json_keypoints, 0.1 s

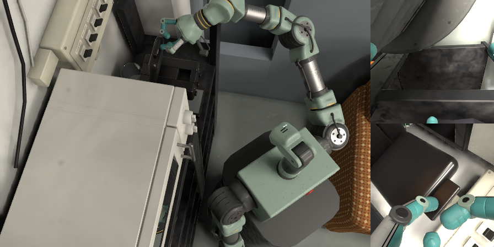R 570 106 1495, 28 80 -53, 18 50 85, 9, tips 0 0 146, 16 9 109, -17 9 108. L 49 242 468, 12 1 -99, -94 32 -11, 142, tips 0 82 147, 71 -41 147, -71 -41 147. Camera -36 332 2484, 32 -13 -94, -55 -83 -7
{"right": {"points": [536.2, 10.6, 1559.5, 567.3, 98.9, 1483.0, 572.5, 113.7, 1507.8], "thumb": [0.0, 0.0, 146.1], "index": [16.3, 9.2, 108.6], "middle": [-16.9, 9.2, 108.2]}, "left": {"points": [35.1, 240.9, 587.6, -26.9, 268.4, 459.7, 125.6, 216.4, 477.2], "thumb": [0.0, 81.8, 146.7], "index": [70.7, -40.8, 146.7], "middle": [-70.7, -40.8, 146.7]}}

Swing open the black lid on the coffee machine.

{"right": {"points": [539.7, 13.1, 1560.1, 570.8, 101.3, 1483.5, 576.1, 116.3, 1508.7], "thumb": [0.0, 0.4, 145.7], "index": [16.5, 9.3, 108.5], "middle": [-17.0, 9.4, 109.1]}, "left": {"points": [35.1, 240.6, 587.7, -26.9, 268.2, 459.8, 125.6, 216.2, 477.4]}}
